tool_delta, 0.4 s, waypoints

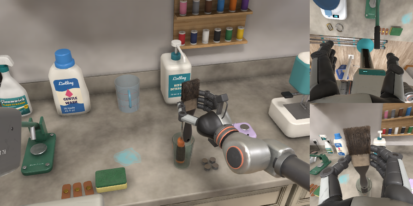R 99 492 686, -43 2 90, 90 3 43, 45, tips 0 -34 144, 23 27 146, 0 28 146, -23 29 147. L -448 351 555, 0 100 0, 98 0 18, 126, tips 0 76 145, 23 -74 147, 0 -74 147, -23 -74 147. Base. Camera 1670, -1 58 81, 100 1 0

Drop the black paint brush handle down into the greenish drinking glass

R457499503500500500485t500531489i500485496m500483495r500482495 L500500500 B500500500
